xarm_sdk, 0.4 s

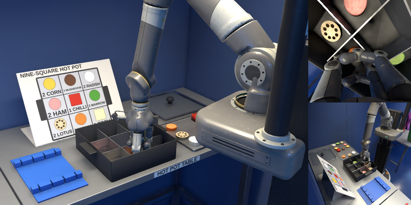R 473 34 40, -2 4 -100, 54 -84 -4, 45, tips 0 -50 187, 30 -26 119, 0 19 191, -30 -25 119. Base. Camera -329 878 725, 61 -70 -38, -75 -67 3
arm.set_servo_cartesian([473.2, 33.7, 40.0, -177.5, 0.0, 32.8])
arm.set_gripper_position(250)
arm.move_thumb(0.0, -49.6, 186.6)
arm.move_index(30.3, -25.8, 119.2)
arm.move_middle(0.0, 18.6, 190.7)
arm.move_ring(-30.3, -25.4, 118.8)
base.move(0.0, 0.0, 0.0)

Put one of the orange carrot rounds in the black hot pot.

arm.set_servo_cartesian([473.1, 33.7, 40.0, -177.5, 0.0, 32.8])
arm.set_gripper_position(254)
arm.move_thumb(0.0, -55.1, 186.6)
arm.move_index(30.3, -25.7, 119.4)
arm.move_middle(0.0, 18.6, 190.5)
arm.move_ring(-30.3, -25.5, 118.6)
